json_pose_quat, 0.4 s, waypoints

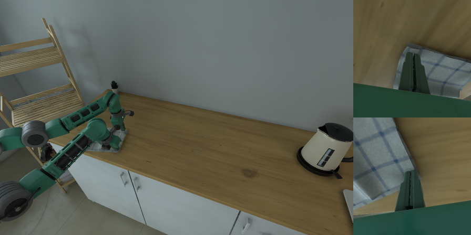R 605 197 866, 22 20 -95, 75 -66 4, 0. L 670 321 880, 7 3 -100, -50 -87 -6, 2. Base. Camera 636 -574 1655, 31 71 -63, 90 -43 -3
{"right": {"position": [0.605, 0.197, 0.866], "rotation": [0.045, -0.899, -0.410, -0.144], "gripper": 0.000}, "left": {"position": [0.670, 0.321, 0.880], "rotation": [0.022, -0.965, 0.258, -0.032], "gripper": 0.002}, "base": [0.000, 0.000, 0.000]}

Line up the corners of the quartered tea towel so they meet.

{"right": {"position": [0.605, 0.196, 0.864], "rotation": [0.044, -0.899, -0.411, -0.144]}, "left": {"position": [0.668, 0.321, 0.862], "rotation": [0.020, -0.966, 0.257, -0.028], "gripper": 0.000}}
